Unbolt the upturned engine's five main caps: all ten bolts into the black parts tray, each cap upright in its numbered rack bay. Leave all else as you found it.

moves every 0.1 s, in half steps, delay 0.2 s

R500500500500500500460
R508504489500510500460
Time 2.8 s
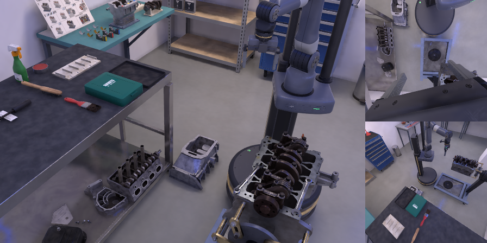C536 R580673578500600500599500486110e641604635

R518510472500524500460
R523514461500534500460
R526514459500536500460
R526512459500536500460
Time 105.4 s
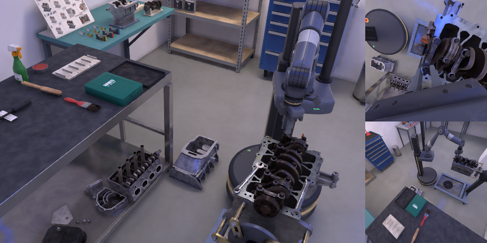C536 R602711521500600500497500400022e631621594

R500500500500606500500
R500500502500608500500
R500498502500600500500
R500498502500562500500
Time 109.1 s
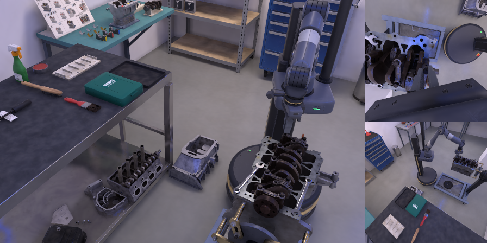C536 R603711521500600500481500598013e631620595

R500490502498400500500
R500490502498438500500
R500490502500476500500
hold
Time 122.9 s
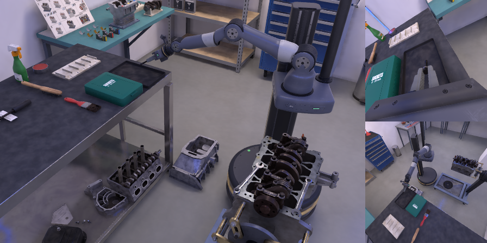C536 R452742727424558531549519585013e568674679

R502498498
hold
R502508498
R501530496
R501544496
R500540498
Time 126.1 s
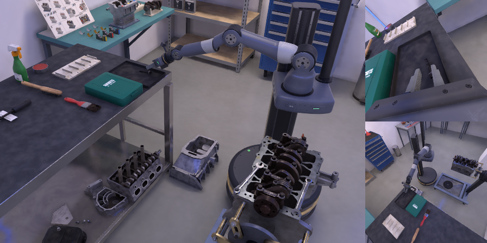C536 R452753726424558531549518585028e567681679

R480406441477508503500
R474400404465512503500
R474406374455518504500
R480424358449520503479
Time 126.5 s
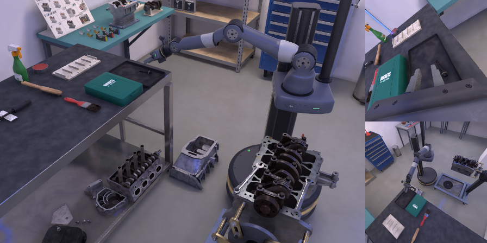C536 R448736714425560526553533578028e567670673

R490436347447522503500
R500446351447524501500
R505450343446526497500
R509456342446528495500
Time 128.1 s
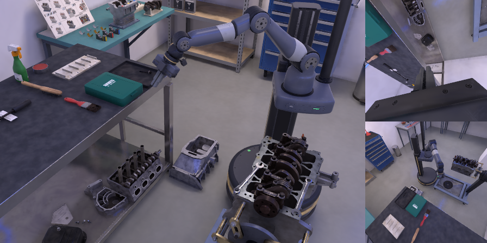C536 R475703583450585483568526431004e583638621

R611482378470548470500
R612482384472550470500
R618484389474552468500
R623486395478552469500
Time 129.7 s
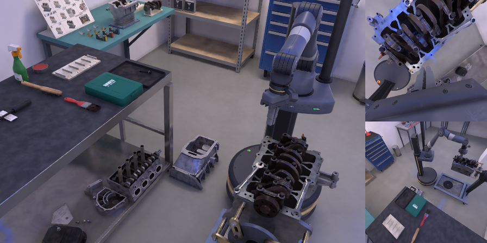C536 R596697511496600492411493455004e628623593

R616530509509554491500
R573536512507536495500
R531524508
R509508505500506498500
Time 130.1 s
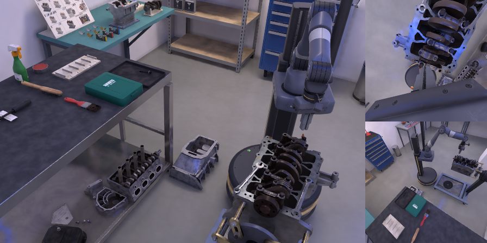C536 R617703512499600499401499486004e637621592

hold
R498498502
hold
hold
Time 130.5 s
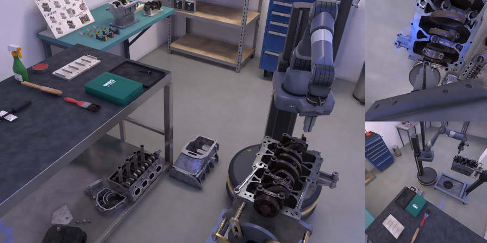C536 R619704512500600499401500489004e638621592

hold
hold
R497498504
R497498506
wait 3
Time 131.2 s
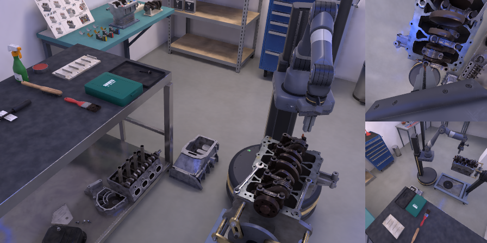C536 R618704513500600499401500489004e638621592

R501516504
R503530508
R503534506
R502528502
R500522502
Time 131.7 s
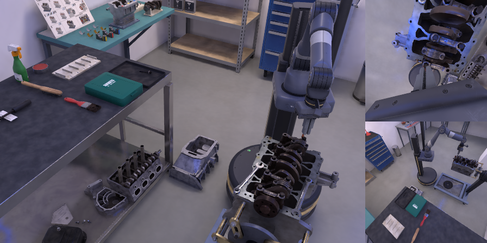C536 R619710513500600499401500489004e637621591

R499516504
R499512504
R498510502
hold
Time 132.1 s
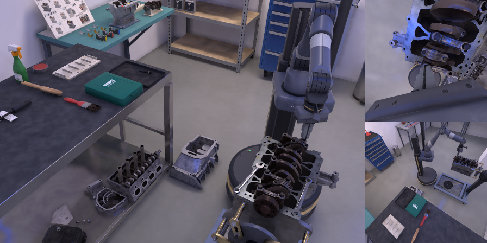C536 R619713514500600499401500489004e637622590

hold
hold
R500508502502474500500
R500508500502448500500
R500508502500438500500
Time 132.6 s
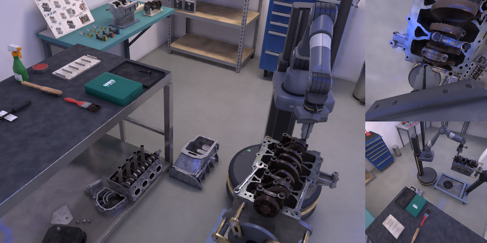C536 R619713514500600500402500482004e637622590

R500508502500436500500
R500508502500438500500
R500508502500442500500
R500508502500462500500
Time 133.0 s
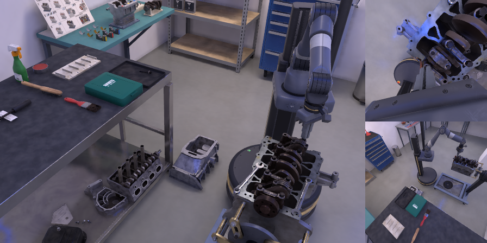C536 R619713514500600500420500440003e637622590

hold
hold
R498512502
R498516500
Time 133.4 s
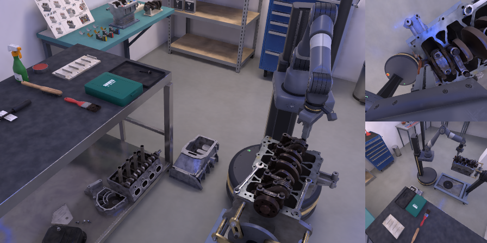C536 R619713514500600499431500428003e637622590

R498518500
R498520500500496500500
R498522502502484500500
R498522502502470500500
R498522500502464500500
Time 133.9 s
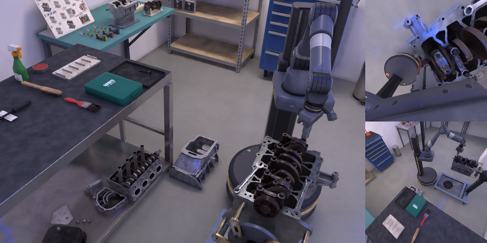C536 R619713514500600499433499426003e637622590

R500522502502462498500
R500522502502462498500
R500522502502460500500
R500522500500462500500
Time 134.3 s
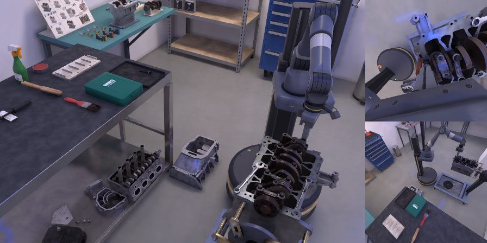C536 R619713514500600499454499411003e637622590

R500522500502462500500
R500522502502462500500
R500522502502464498500
R500522502502476498500
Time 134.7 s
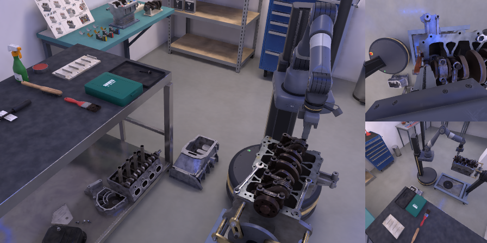C536 R619713514499600499484499401004e637622590

hold
hold
R502510502
R500498502502500500517
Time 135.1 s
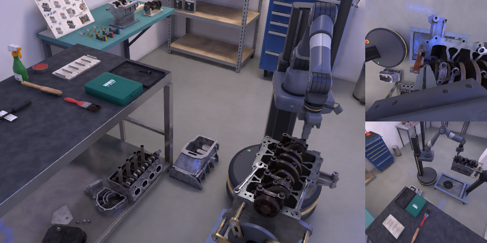C536 R619713514500600499494499400004e637622590

R501488504
R501480504500494500500
R500482502500468500500
R500490502500440500500
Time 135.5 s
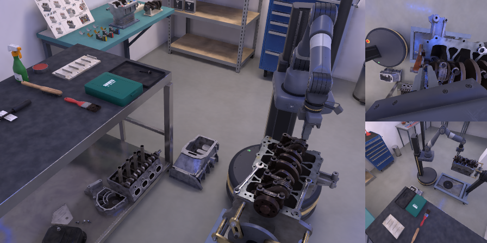C536 R619711514500600500494500400020e638622591

R499494504500428500500
R501496504500424500500
R501496504500424500500
R502496502500422500500
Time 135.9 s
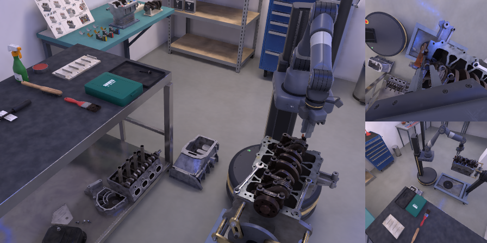C536 R619709514500600500537500407021e638621592

R500494502500424500500
R500496502500430500500
R499498504500456500500
R499498504500484500500
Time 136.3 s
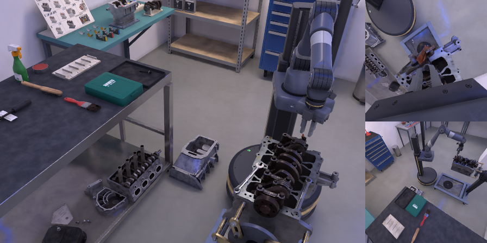C536 R619709514500600500581500442021e638621592

R500498502
hold
hold
R500506502
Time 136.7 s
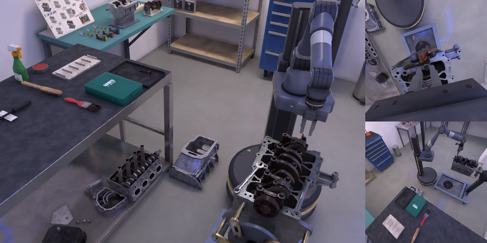C536 R619708514500600500588500453021e638621592

R502514502500502500500
R502518502
R500518502500502500500
R500518502500504500500
R500518502
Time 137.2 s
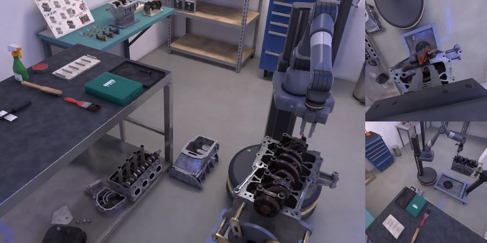C536 R620711514500600500588500452021e638622591

R500512502
hold
hold
hold
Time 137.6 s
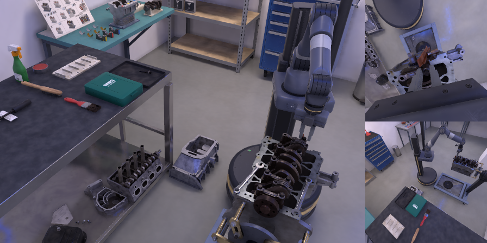C536 R620715514500600500587500451021e637622590

R500498502500500500479
hold
hold
hold
hold
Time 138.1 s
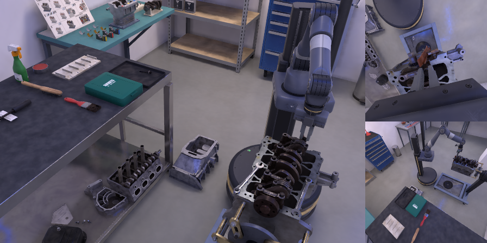C536 R619715514500600500587500451013e637622590

hold
R500498502500486500500
R500498502500474500500
R500500502500468500500
R500500502500466500500
R500500500500466500500
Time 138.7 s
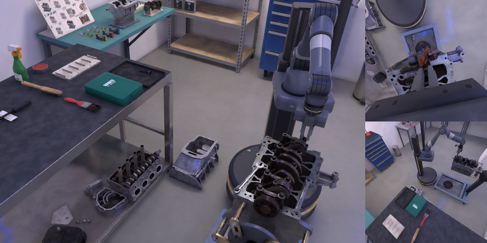C536 R619715514500600500593500464013e637622590

R500500500500466500500
R500500500500466500500
R500500500500468500500
R502500500498480500500
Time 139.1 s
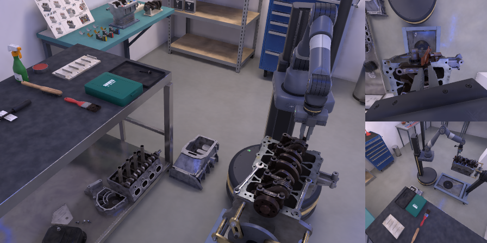C536 R619715515500600500599500485013e637622590

R502500500
R502500500500498500500
hold
hold
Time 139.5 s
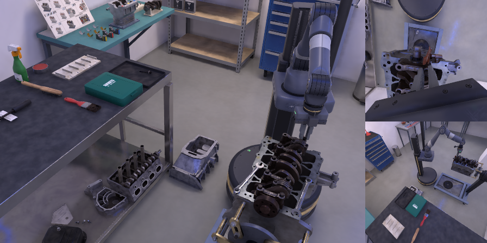C536 R619715515500600500600500497013e637622590

R502500500500488500500
R502500500500476500500
R502500500500482500500
hold
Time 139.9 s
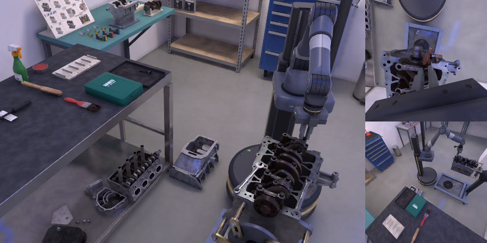C536 R619715515499600500600501504013e637622590

R502500500500498500500
hold
hold
R502500500500488500500
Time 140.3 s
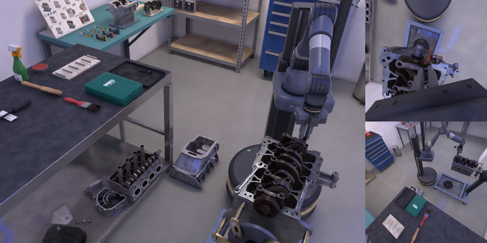C536 R619715515499600500600501510013e637622590

R502500500500476500500
R502500500500482498500
hold
R502500500500498500500
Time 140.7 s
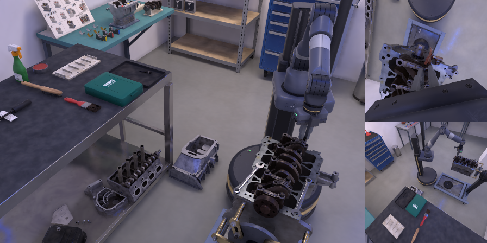C536 R618715515499600500598500520013e637622590

hold
hold
R502500500498488500500
R502500500498476500500
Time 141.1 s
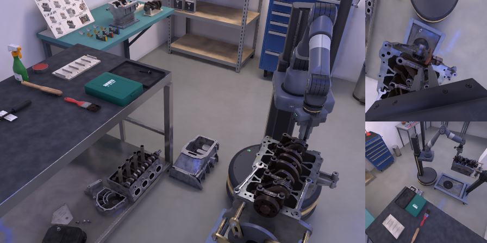C536 R618715515500600500598500522013e637622590

R502500500500482500500
hold
hold
R502502500500486500500
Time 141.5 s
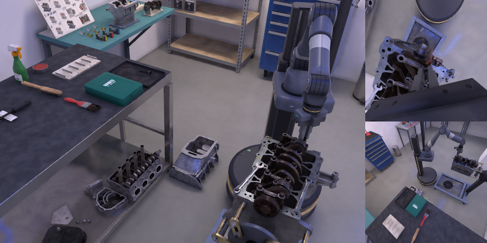C536 R618715515499600500594500533013e637622590

R500502500500474500500
R502502500500480498500
R502502500
hold
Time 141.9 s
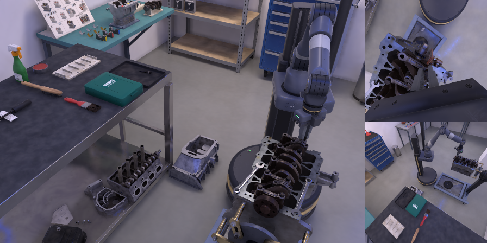C536 R618715514500600500590500544013e637623590

hold
R502502500500488500500
R500502500500476500500
R502502500500482500500
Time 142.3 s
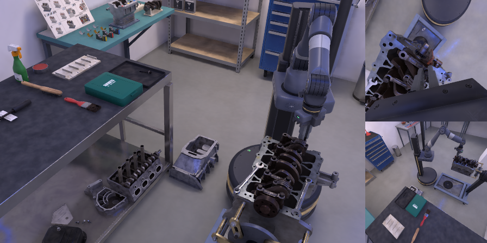C536 R618715514500600500588500548013e637623590

hold
R502502500
hold
R502502500500498500500
R502500500500486500500
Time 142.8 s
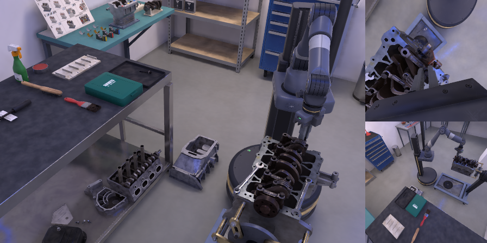C536 R618715514500600500584500555013e637623590

R502500500500476500500
R502500500500482500500
hold
hold
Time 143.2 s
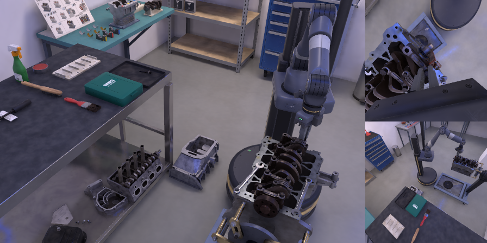C536 R618715514499600500576500565013e637623590

R502500500500500500514
R502500500500500500504
R502498500
R500484498
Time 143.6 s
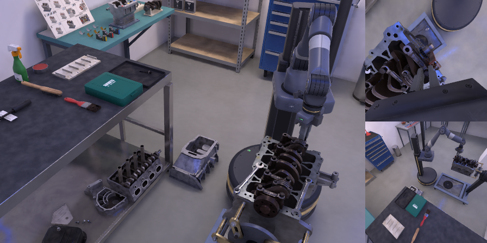C536 R618715514499600500576500565017e637623590

R500468500
R500466500
hold
hold
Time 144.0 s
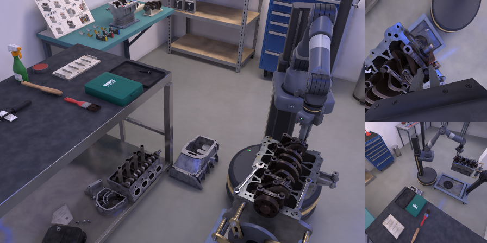C536 R618710514499600500576500565017e637622591

hold
hold
hold
R502500498498516500491
R505500495498536500500
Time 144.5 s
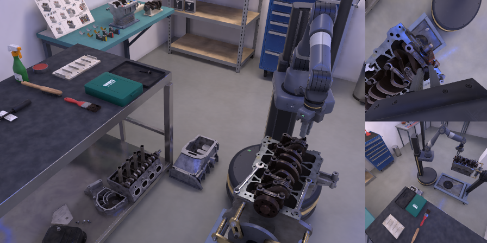C536 R618710514499600500576500565017e637622591

R504500497500566498500
R502500500500594498500
R500498502500608500500
R500498502500610500500
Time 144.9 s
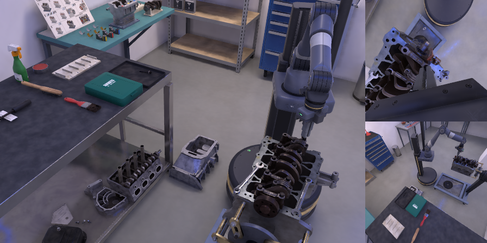C536 R619711513500600500594500533006e637622590

R500498502500610500500
R498498502500610500500
R499498504500608500500
R499498504498610500500
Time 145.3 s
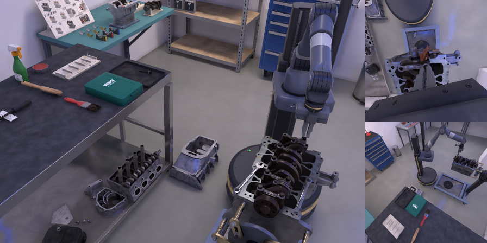C536 R619711513500600500584500445006e637622590

R500498502498610500500
R500498502500608500500
R500498502500608500500
R500498502500608500500
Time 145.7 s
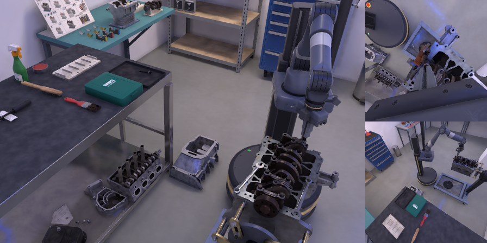C536 R619710513500600500527500404006e637622590

R500498502498608500500
R500498502498610500500
R500498502500608500500
R500500502500608498500
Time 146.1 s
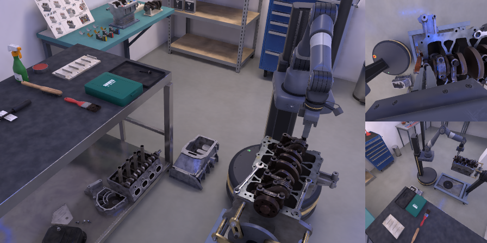C536 R619710513500600500448499415006e637622591

R500500500500610500500
R500500502500602500500
R502508502500564500500
R500516502498524500500
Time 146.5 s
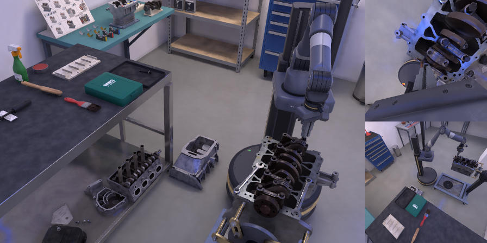C536 R619711513500600500401500487006e637622590

R500520502
R500520502500500500500
hold
hold
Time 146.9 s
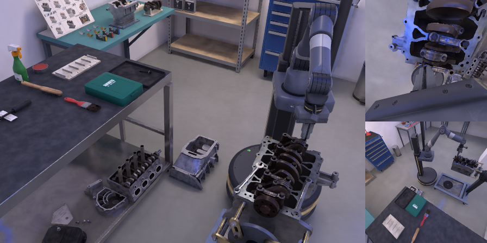C536 R619713513500600499400500498006e637622590

R499518504
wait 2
R500518502502474500500
R500518502502448500500
R500518502502438500500
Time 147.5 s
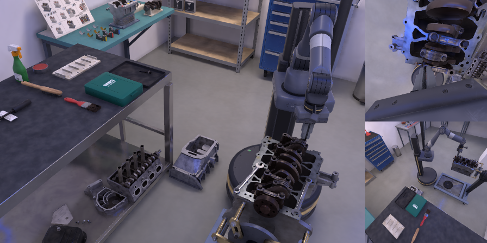C536 R619713513500600499400500491006e637623590

R500518502502436500500
R500518502502436500500
R500518502500440500500
R500518502500462500500
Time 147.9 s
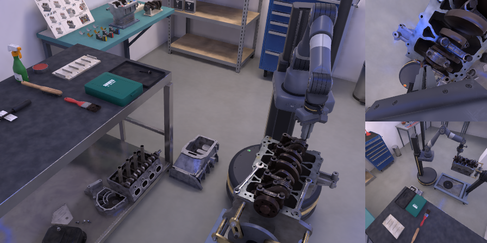C536 R619713513500600499412499453006e637623590

hold
R500518502502496500500
hold
hold
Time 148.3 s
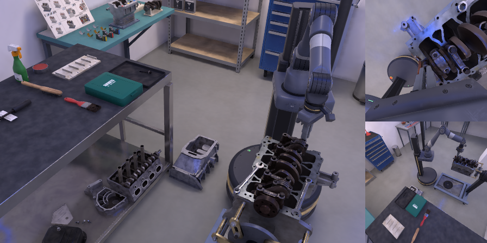C536 R619713513500600499424499434006e637623590

hold
R499516504500496500500
R499516504500484500500
R499516504502466500500
R499516504502434500500
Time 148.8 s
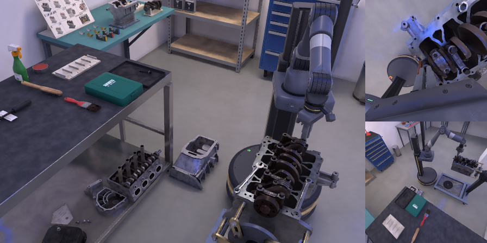C536 R619713513500600499426499432006e637622590

R499516504502404500500
R499516504502390500500
R500516502502388500500
R500516502502388500500
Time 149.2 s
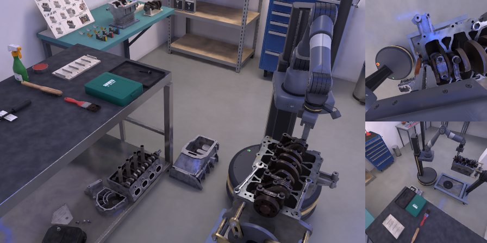C536 R619713513500600499481499402005e637622590

R500516502500388500500
R502516502500388500500
R502516502502388500500
R502516502502388500500
